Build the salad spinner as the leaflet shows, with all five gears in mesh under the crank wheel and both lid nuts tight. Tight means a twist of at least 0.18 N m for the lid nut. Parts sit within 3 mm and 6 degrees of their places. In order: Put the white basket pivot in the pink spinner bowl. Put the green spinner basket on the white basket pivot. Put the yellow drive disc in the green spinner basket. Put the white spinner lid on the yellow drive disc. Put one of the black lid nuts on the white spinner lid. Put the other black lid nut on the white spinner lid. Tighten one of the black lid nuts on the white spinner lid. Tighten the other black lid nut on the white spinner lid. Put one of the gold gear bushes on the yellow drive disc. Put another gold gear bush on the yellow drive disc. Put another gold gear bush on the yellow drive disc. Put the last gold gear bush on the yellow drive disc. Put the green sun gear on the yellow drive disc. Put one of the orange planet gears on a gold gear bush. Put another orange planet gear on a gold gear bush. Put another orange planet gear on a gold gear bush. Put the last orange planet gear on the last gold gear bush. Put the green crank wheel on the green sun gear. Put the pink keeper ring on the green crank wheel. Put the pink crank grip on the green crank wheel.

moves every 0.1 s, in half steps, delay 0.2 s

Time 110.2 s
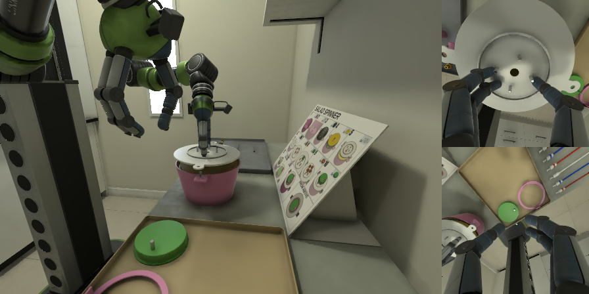C517 R472511323499600500440499420033t500474646i512524646m488524646e395484356 L486544396500600500506500400054t500536645i512460646m488470646e415486466

L499498504
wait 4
L499502501500498497500
L499506501500496494500
L499510501500496494500
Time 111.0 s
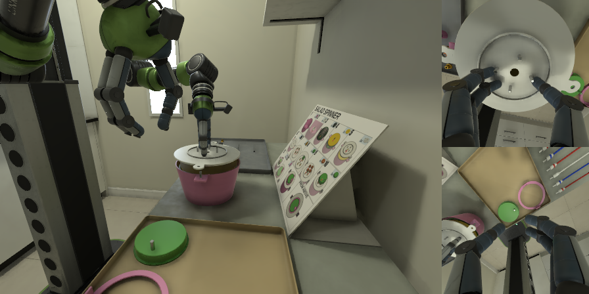C517 R472511323499600500440499420033t500474646i512524646m488524646e395484356 L486544397500600500506500400054t500536645i512460646m488470646e415486466

L499512501
L499516504
L499498504
hold
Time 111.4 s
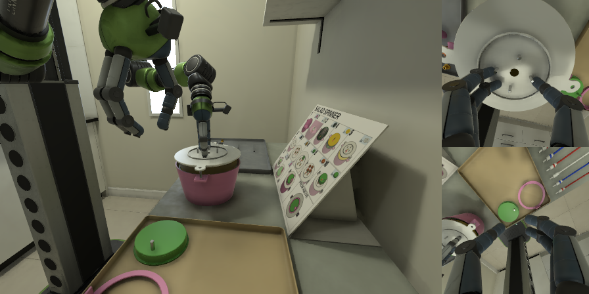C517 R472511323500600500440499420033t500474646i512524646m488524646e395484356 L486545397503600500508500400054t500536645i512459646m488470646e414487466

hold
hold
hold
hold
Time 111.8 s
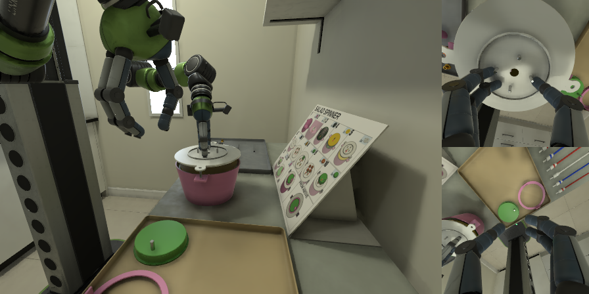C517 R473512323499600500440499420033t500474646i512524646m488524646e395484356 L486544397503600500508500400054t500536645i512459646m488470646e414487466

L499496501501498499500
L499494501500498497500
L500492500
L499492501
